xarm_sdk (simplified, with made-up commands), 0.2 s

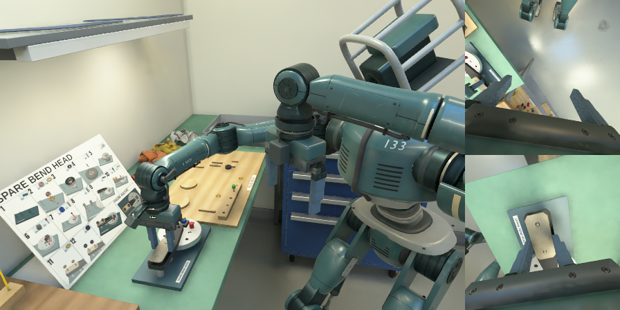R 601 -240 85, 1 0 -100, 69 -72 0, 37. L 414 46 327, 0 0 -100, 0 100 0, 110. Base. Camera 779 442 662, -46 -78 -43, -85 53 -4
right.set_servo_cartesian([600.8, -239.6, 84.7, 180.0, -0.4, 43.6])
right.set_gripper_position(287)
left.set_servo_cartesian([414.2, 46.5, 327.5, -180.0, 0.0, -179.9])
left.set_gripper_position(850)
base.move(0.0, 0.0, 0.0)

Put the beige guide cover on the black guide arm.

right.set_servo_cartesian([600.8, -239.6, 79.5, 180.0, -0.5, 43.5])
right.set_gripper_position(213)
